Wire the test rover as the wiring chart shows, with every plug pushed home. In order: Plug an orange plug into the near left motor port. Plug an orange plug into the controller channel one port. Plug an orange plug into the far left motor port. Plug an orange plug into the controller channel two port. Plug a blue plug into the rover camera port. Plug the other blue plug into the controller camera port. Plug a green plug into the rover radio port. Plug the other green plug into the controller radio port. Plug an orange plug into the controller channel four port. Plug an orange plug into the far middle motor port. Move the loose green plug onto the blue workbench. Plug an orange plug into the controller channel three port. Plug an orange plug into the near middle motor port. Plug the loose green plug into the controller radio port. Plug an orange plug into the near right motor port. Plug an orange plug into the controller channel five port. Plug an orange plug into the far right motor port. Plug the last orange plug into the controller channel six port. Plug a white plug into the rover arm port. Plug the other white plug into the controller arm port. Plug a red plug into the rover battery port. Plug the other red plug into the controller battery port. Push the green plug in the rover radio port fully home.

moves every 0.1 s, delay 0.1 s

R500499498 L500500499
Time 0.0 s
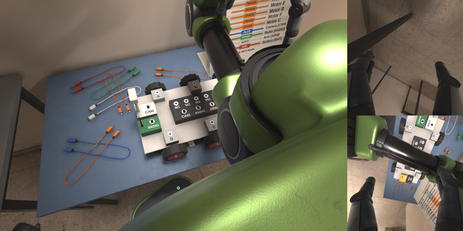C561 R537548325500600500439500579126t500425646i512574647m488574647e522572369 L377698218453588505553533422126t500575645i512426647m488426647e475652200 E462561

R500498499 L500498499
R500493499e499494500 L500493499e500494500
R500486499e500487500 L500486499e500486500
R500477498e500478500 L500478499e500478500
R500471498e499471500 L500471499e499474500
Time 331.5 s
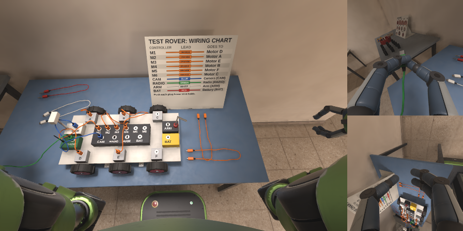C560 R636641322481589540507542410025t500478645i512520647m488520646e585651258 L314635312411522540545538581000t500509643i512504642m488484647e428655250 E499560

L544434505507506499500
L558454507504508490500
L569476508501509481500
L575498508497510472500
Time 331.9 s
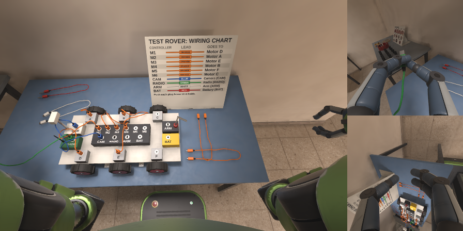C560 R637641322481589540507542410025t500478645i512520647m488520646e585651258 L328615314414521547551531580000t500509643i512504642m488484647e427655250 E499560

L576512508493510466500
L573520509489508463500
L570523509487507462500
L569525510489503461500
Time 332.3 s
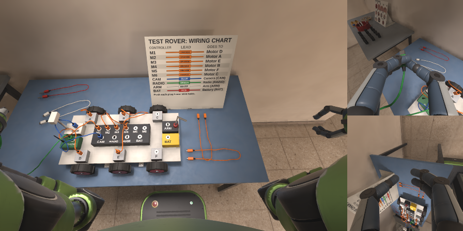C560 R636641322481589540507542410025t500478645i512520647m488520646e584651258 L356620318436557551568513572000t500509643i512504642m488484647e425655253 E499560

L569525509491499460500
L569526508493496459500
L569525507493495459500
L570525507491495459500t500483491m500526487
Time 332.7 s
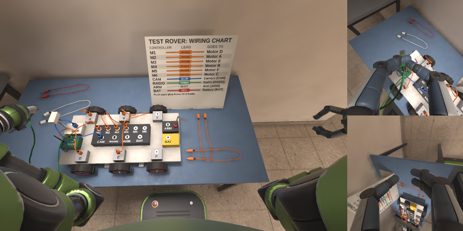C560 R636641322481589540507542410025t500478645i512520647m488520646e585651258 L376627321461581545568493573000t500509643i512504642m488484647e425654256 E499560

L571527508489496460500
L571529509487497460500
L569531510486497461500
L565535511484496461500
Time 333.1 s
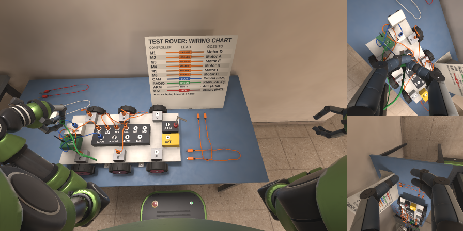C560 R636641322481589540507542410025t500478645i512520647m488520646e585651258 L399636323498594533557474578000t500509643i512504641m488484647e430655256 E499560

L559540511483495462500
L551549509481495464500
L542556507479496467500
L530559504479499473500
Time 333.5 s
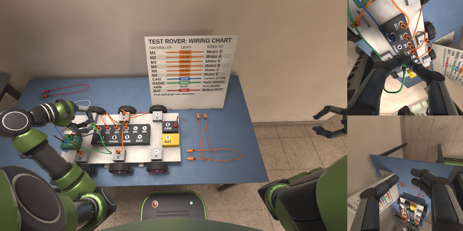C560 R636641322481589540507542410025t500478645i512520647m488520646e584651258 L421652327540591512540471587000t500509643i512504641m488484647e437656251 E499560

L520556503481501479500
L510546501485502485500
L505536500489502490500
L501525500492501493500
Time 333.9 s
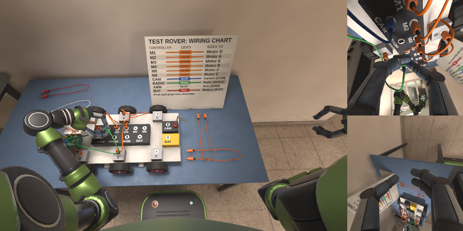C560 R636641322481589540507542410025t500478645i512520647m488520646e585651258 L427668327558581494536481591000t500509643i512504641m488484647e438656251 E499560

L500518499494500495500t500485494i500507497m500525488
L499511500496500497500t500491497i500502499m500521491
L499506499t500497500i500498501m500516493
hold
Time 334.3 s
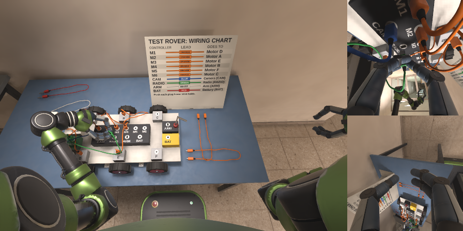C560 R636641322481589540507542410025t500478645i512520647m488520646e585651258 L427673327562578489535485592000t500511644i512503642m488485646e437656252 E499560

L500501499t500494498m500515494
Lm500514494
Lt500491497i500501500m500514495
hold
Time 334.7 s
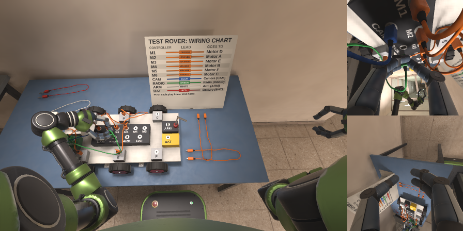C560 R636641322481589540507542410025t500478645i512520647m488520646e584651258 L427673327561578489535485592001t500512645i512502643m488486646e437656252 E499560

hold
L499501499504495499500
L498503498508491498500
L498504498509490497500
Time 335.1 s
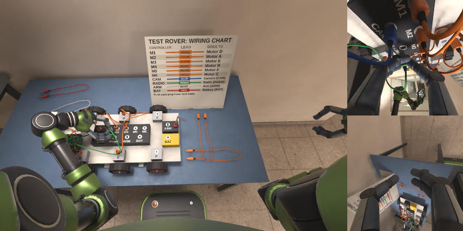C560 R636641322481589540507542410025t500478645i512520647m488520646e585651258 L427673327562578494532482593001t500512645i512502643m488485646e439657249 E499560

L499505497508492497500
L499506498505495498500
L500507498
L500507499
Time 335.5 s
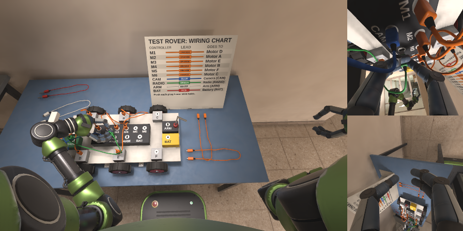C560 R636641322481589540507542410025t500478645i512520647m488520646e584651258 L427675327564576504524474594001t500512645i512502643m488485646e442657246 E499560

L500507499
L500508499
L500509499t500490496i500502499m500515494
L500509499t500487494i500504498m500517493
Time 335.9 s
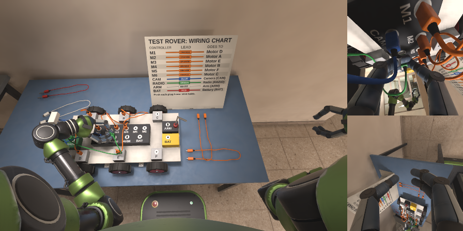C560 R636641322481589540507542410025t500478645i512520647m488520646e584651258 L427677327565576505524474593001t500512645i512502643m488485646e442657245 E499560

L500509499t500485493i500505497m500518492
L500509499t500482491i500507496m500520491
L501508499t500480490i500508495m500522490
Lt500478488i500509494m500523489
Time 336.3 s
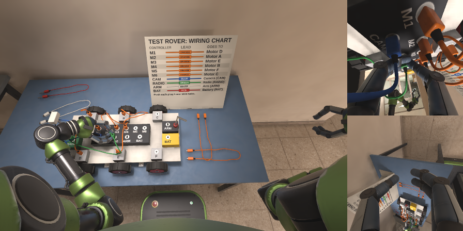C560 R636641322481589540507542410025t500478645i512520647m488520646e584651258 L426679327565576505524474593000t500511644i512505642m488486645e442657245 E499560

hold
L500505498i500508495
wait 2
L500501498
L500497499t500484492i500506497m500518493
Lt500494498i500502499m500506498
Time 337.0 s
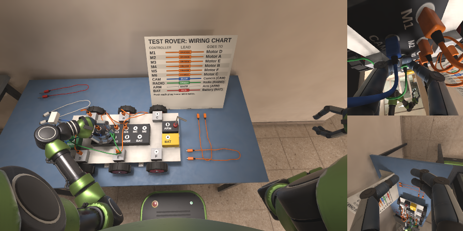C560 R636641322480589540507542410025t500478645i512520647m488520646e584651258 L426679327565576505524474594000t500511644i512505641m488486645e442657245 E499560

Lt500501500i500499500m500499500
Lt500502500i500498500m500499500
Lt500503500i500497500m500498500
Lt500504500i500496500m500497500
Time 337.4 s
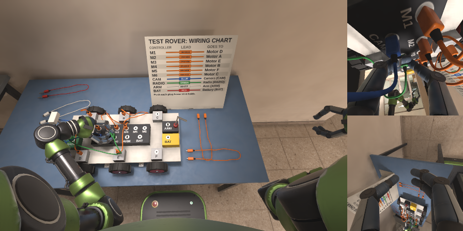C560 R636641322481589540507542410025t500478645i512520647m488520646e585651258 L427679327564576504524474594003t500514645i512503641m488483646e443657245 E499560

Lt500508500i500482503m500492500
Li500481504m500494500
Li500482504m500498500
Lt500501501m500502501
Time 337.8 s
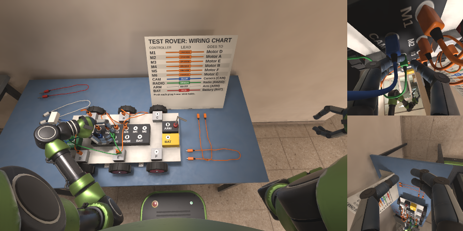C560 R636641322481589540507542410025t500478645i512520647m488520646e584651258 L427679327564576504524474594021t500520645i512488644m488477646e442657245 E499560

L499499499i500494502
L498495499i500497501m500502500
L496490499
L491481499
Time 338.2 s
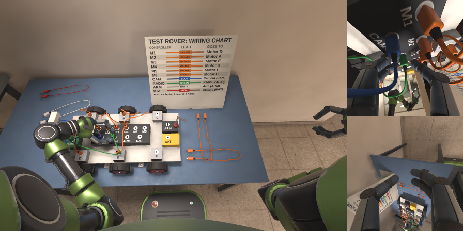C560 R636641322481589540507542410025t500478645i512520647m488520646e584651258 L427678327564576504524474594024t500521646i512481646m488480647e442657245 E499560

L487471499501500501500
L483454500504500504500
L483440503508501508500
L488434510514503514500
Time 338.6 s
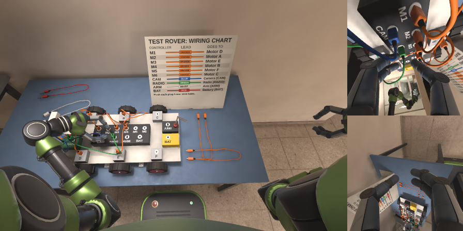C560 R636641322481589540507542410025t500478645i512520647m488520646e585651258 L423668327563578506525473593023t500521646i512480646m488480646e440657248 E499560

L495436517518507520500
L501445520521510526500
L505453522523513529500
L507461522523514530500
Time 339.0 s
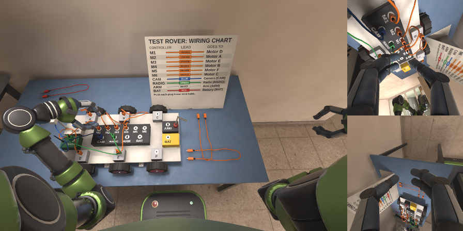C560 R636641322481589540507542410025t500478645i512520647m488520646e585651258 L421647334541589520542462582023t500521646i512480646m488480646e434656255 E499560

L508464522523516530500
L510468523523517530500
L511470524523517530500
L514472524522518530500
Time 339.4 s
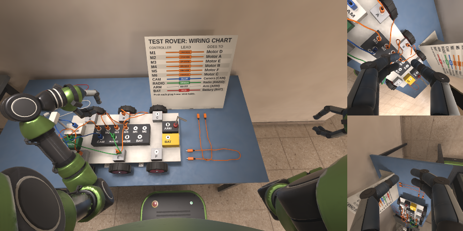C560 R636641322481589540507542410025t500478645i512520647m488520646e584651258 L423637341518591536566461565023t500521646i512480646m488480646e433655259 E499560

L516474525522518530500
L519476525521519530500
L521478525520520530500
L522481524519520530500
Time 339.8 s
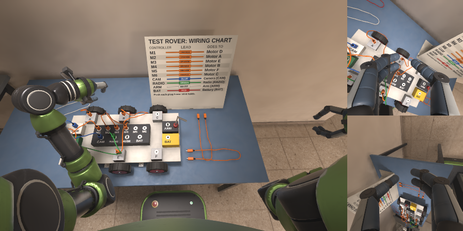C560 R636641322481589540507542410025t500478645i512520647m488520646e584651258 L428629350498583556588475541023t500521646i512480646m488480646e435655262 E499560

L524484523519521530500
L525489521518522530500
L527491519517522530500t500504500i500496500m500496500
L529494517516522531500t500513500i500487500m500488500
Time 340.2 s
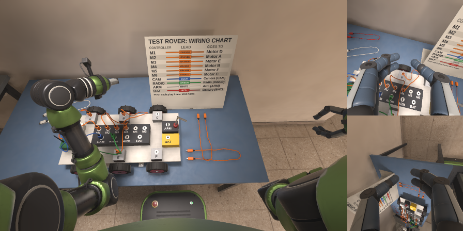C560 R636641322481589540507542410025t500478645i512520647m488520646e584651258 L436623359487565575599505513025t500521646i512480646m488479646e438655264 E499560

L530495516516523531500m500488500
L531497515515523531500
L531497513515524531500
L531499512514524531500i500498500m500498500
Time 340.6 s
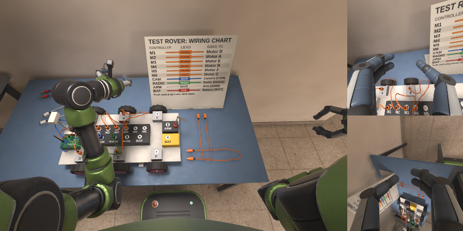C560 R636641322481589540507542410025t500478645i512520647m488520646e584651258 L445622364487548587594535495048t500533646i512468647m488468646e441655262 E499560

L530500510514524531500
L530501509513524531500
L531502507512524531500
L531504506512524531500
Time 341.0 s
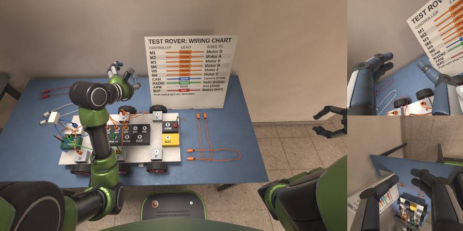C560 R636641322481589540507542410025t500478645i512520647m488520646e584651258 L457621368500530596569570479049t500534646i512467647m488467646e444656260 E499560

L531505504512524531500
L531506502512525531500
L531506500511525531500
L530506499511525531500
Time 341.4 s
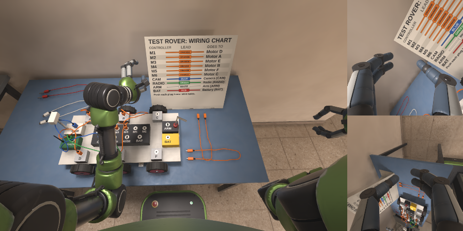C560 R636641322481589540507542410025t500478645i512520647m488520646e584651258 L466623370515520597538589475049t500534646i512467647m488467646e444656258 E499560

L530505497511525531500
L529506495510525531500
L529506493510526531500
L529506491510526531500
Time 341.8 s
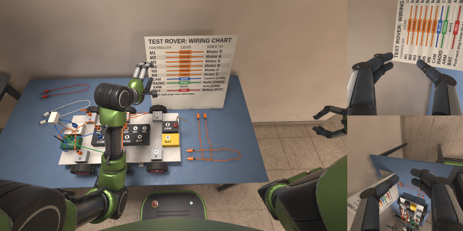C560 R636641322481589540507542410025t500478645i512520647m488520646e584651258 L477625369535518592499598481049t500534646i512467647m488467646e446656258 E499560

L529506490510526531500
L528506488510526531500
L528507486509526531500
L527508485509526531500
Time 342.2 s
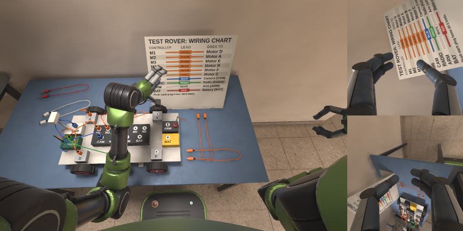C560 R636641322481589540507542410025t500478645i512520647m488520646e584651258 L487627366554524581462592498049t500534646i512467647m488467646e447656259 E499560

L527508484508526531500
L526508483508527531500
L526509482507527531500
L525510480507527530500
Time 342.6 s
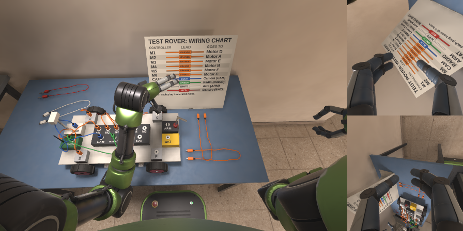C560 R636641322481589540507542410025t500478645i512520647m488520646e584651258 L497631360566540564433570525049t500534646i512467647m488467646e450655261 E499560

L525511479506527530500
L524512478506527530500
L524513478505527531500
L523515477505528531500
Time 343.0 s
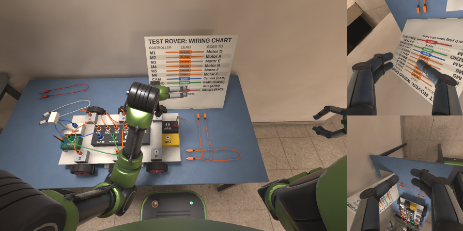C560 R636641322481589540507542410025t500478645i512520647m488520646e584651258 L504635354566556549425547547049t500534646i512467647m488467646e452655262 E499560

L522517476504528531500
L521519476503528531500
L521520476502527531500
L519522477501527531500
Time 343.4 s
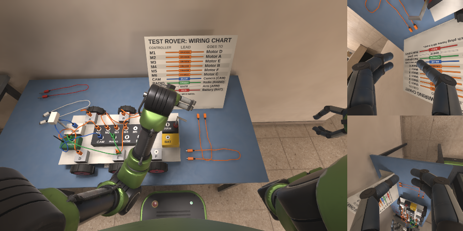C560 R636641322481589540507542410025t500478645i512520647m488520646e584651258 L511641346556576533432519571049t500534646i512467647m488467646e456654263 E499560

L517522478500526529500
L511516484500519521500
hold
hold
